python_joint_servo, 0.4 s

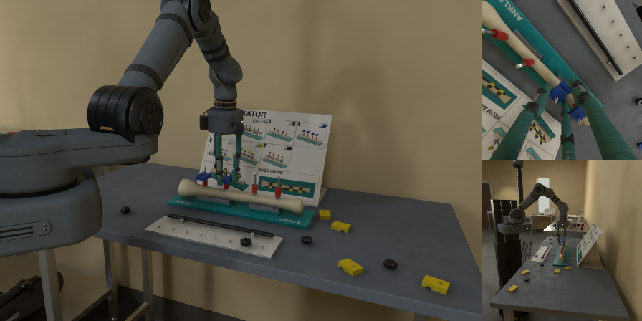R joints -1 -39 39 95 -14 54 -107, 523 261 949, 0 0 -100, -74 -67 0, 45. Torso joints 799. Base. Camera 109 -679 1273, 43 87 -26, 90 -44 2
arm.servo_j([-0.020, -0.678, 0.672, 1.656, -0.248, 0.948, -1.866])
arm.gripper.move(0.045)
torso.move(0.799)
base.move(0.000, 0.000, 0.000)

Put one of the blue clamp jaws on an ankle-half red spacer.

arm.servo_j([-0.021, -0.678, 0.667, 1.655, -0.250, 0.954, -1.868])
arm.gripper.move(0.052)
